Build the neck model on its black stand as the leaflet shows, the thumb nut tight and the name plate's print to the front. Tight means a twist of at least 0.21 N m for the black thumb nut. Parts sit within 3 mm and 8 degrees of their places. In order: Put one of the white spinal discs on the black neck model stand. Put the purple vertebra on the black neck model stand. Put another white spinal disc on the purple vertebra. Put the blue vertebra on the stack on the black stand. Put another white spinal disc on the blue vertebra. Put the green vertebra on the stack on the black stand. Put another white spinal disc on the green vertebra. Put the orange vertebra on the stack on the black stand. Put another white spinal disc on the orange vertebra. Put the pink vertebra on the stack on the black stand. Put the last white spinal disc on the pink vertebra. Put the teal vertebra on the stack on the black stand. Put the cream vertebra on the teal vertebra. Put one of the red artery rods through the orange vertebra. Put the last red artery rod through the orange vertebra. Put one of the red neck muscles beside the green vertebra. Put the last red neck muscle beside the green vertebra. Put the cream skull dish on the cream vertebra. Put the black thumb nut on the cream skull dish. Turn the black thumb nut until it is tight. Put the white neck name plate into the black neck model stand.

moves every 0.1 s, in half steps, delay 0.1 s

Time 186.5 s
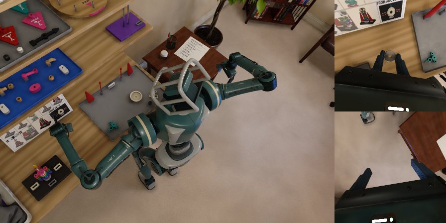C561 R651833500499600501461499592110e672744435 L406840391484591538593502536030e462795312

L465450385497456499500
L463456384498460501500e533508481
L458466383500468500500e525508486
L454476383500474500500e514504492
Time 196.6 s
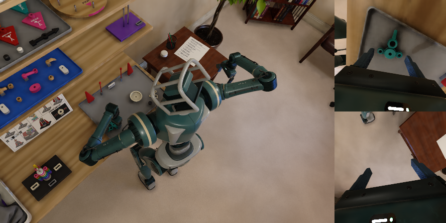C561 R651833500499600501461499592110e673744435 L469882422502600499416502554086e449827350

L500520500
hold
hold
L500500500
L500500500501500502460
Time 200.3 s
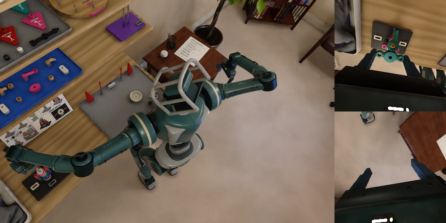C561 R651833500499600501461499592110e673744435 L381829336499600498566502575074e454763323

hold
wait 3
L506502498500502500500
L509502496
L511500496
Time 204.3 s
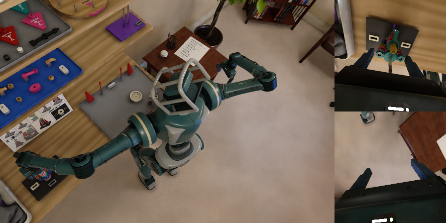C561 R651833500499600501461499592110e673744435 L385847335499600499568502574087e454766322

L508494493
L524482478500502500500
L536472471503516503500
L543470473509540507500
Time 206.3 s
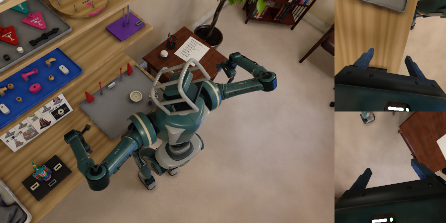C561 R651833500499600501461499592110e673744435 L444848376512598513567501425087e466762312

L574522605498534505500
L576522606498536505500
L576522606498536505500
L576522606498536505500
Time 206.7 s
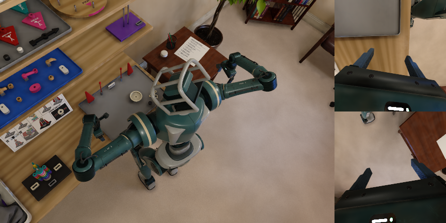C561 R651833500499600501461499592110e673744435 L460853398511599507545501411087e447779327

L576520606498536505500
L577520608500536506500e453618652
L574520607500536506500
L575520609500536506500
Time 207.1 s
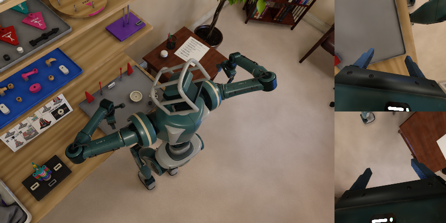C561 R651833500499600501461499592110e673744435 L476857420508600503520501402087e436804358

L577520608500536506500
L575518609500536506500
L576516606500536506500
L580518605501538504500
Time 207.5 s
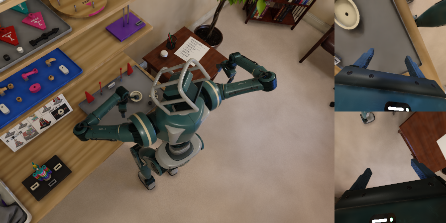C561 R651833500499600501461499592110e673744435 L491861443503600500493501400087e442817392

L584518599503538503500
L588518597503540503500
L591518594503542501500
L594520591503542501500
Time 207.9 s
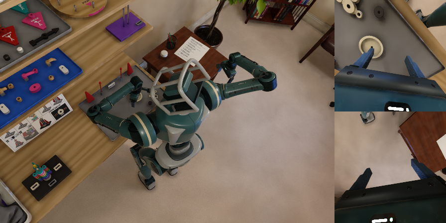C561 R651833500499600501461499592110e673744435 L507865461501600501469501405087e453819411

L599522587502542499500
L599526582502542499500
L583532567501536497500
L554540542501524497500
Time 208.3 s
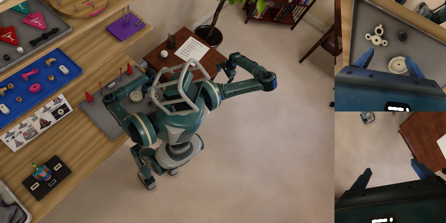C561 R651833500499600501461499592110e673744435 L529870482500600500438500421087e477817434

L527534520502512499500
L509518507
hold
hold
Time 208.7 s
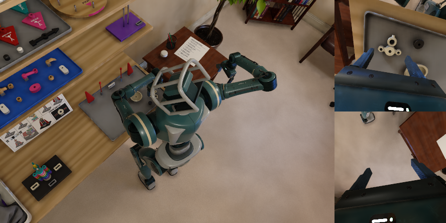C561 R651833500499600501461499592110e673744435 L534876486500600501432501427087e481818435

hold
hold
L500520500
L500538500499496498500e507522491
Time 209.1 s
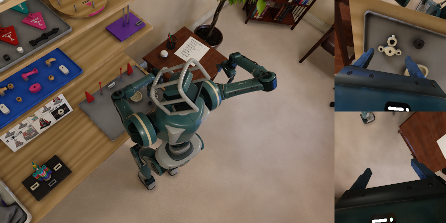C561 R651833500499600501461499592110e673744435 L534876486500600501432501426087e481818435

L499544498e508526488
L498536501
L498522501
hold
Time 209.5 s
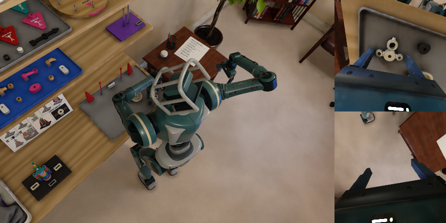C561 R651833500499600501461499592110e673744435 L534884486501600501434501425087e482822434

hold
hold
L499500498500500500460
L500500500500500500460
L500500500500500500460
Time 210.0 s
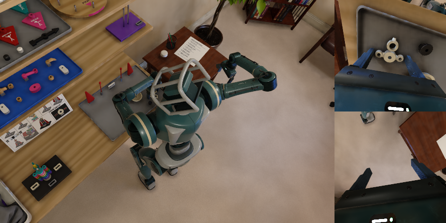C561 R651833500499600501461499592110e673744435 L534885486501600501434501425078e482823433

L500500500500500500460
L500500500500500500490
L500500500500500500490
L500488500500500500490
L499466498
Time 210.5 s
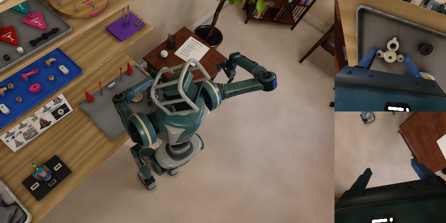C561 R651833500499600501461499592110e673744435 L534885486501600501434501425074e482822433

L484444485501490502500
L460430462500474500500
L437434436500458500500
L419450421500448500500
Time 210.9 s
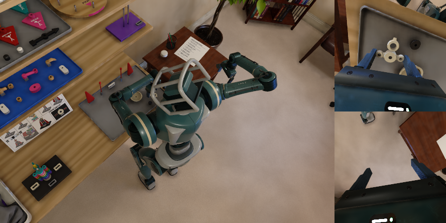C561 R651834500499600501461499592110e673744435 L530874482501600502440502420074e476819432

L412466413498442501500e414512419
L411470410497440499500
L411470410497440499500
L411470410498440501500e421470404
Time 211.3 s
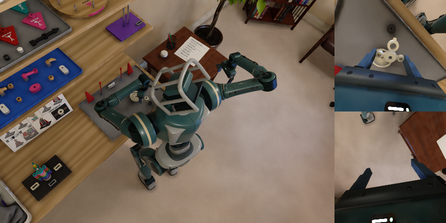C561 R651834500499600501461499592110e673744435 L511864462501600502482502402074e453820410

L411472410498440501500e427462397
L409470410498438501500
L409470410497440499500
L409468410497440499500
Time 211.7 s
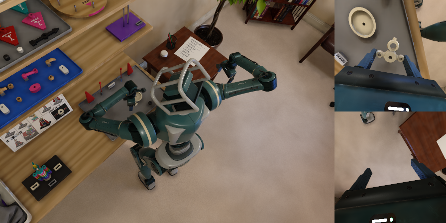C561 R651834500499600501461499592110e673744435 L492858444499600502526502404074e439813386

L411470412498440501500
L411470412498440501500
L411470412500440500500
L411470412500440500500
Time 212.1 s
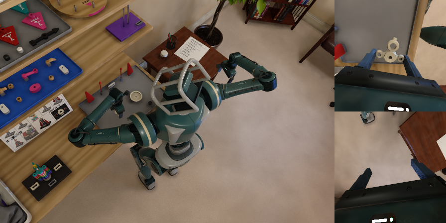C561 R651833500499600501461499592110e673744435 L476852428499600501561502421074e436804364

L411470410498440501500
L411470412498440501500
L411470412500440500500
L412470413500442500500
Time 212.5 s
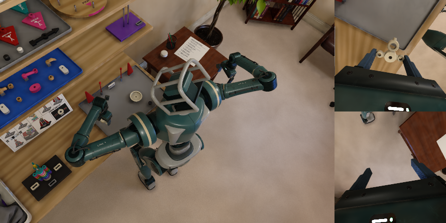C561 R651833500499600501461499592110e673744435 L455845407498600500592502460074e445782330

L412470413500442500500
L411470412498442501500
L411470412498442501500
L409468410500440500500e545472466
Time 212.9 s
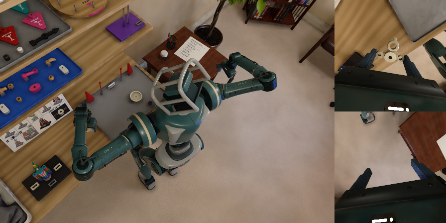C561 R651833500499600501461499592110e673744435 L435838389499600500600501502074e457768317

L409468412500440500500
L411470412498442501500
L411472412498444501500
L411474412499448503500
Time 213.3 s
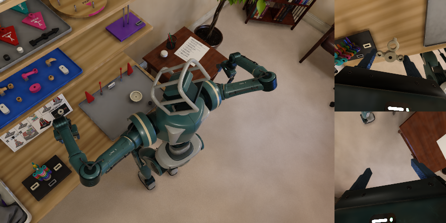C561 R651833500499600501461499592110e673744435 L416831371499600499589501545074e463765313

L410480408498454501500e496504501
L412488407498464501500e486514508
L411498410500474500500
L411504412498482501500
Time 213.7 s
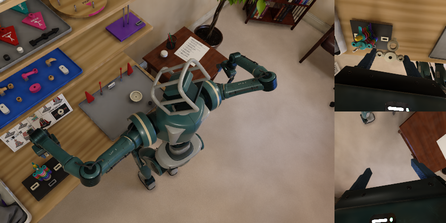C561 R651833500499600501461499592110e673744435 L398828354500600499573501569074e462766314

L424508424499490503500
L445510444
L466508466
L487504488498502501500
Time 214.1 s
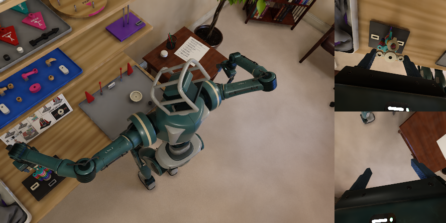C561 R651833500499600501461499592110e673744435 L382829337499600499566501575074e454771320

L497502499
hold
hold
hold
L503500501
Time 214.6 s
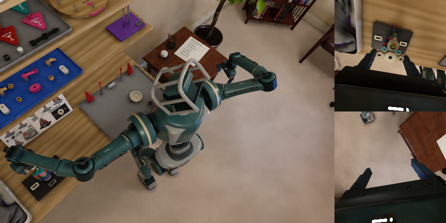C561 R651833500499600501461499592110e673744435 L381829336499600499566502575074e454771320

L506500500
L511500496
L512502498
L512502498
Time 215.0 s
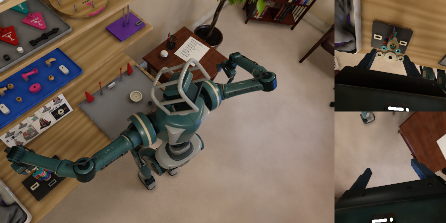C561 R651833500499600501461499592110e673744435 L382829335499600499567502575074e455770319

L512502498500502500500
L511500496
L507504497
L502506499
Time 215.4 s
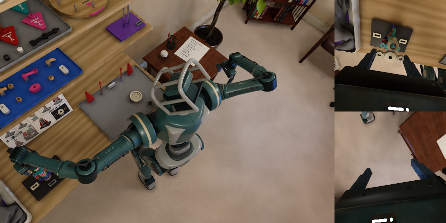C561 R651833500499600501461499592110e673744435 L385830335499600499567502574074e458769317

L500508500
L500510500
L500510500
L500512500
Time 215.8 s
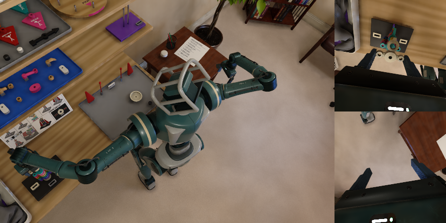C561 R651833500499600501461499592110e673744435 L385832335499600499567502574074e457769317

L500512500
L500512500
L500512500
L500512500
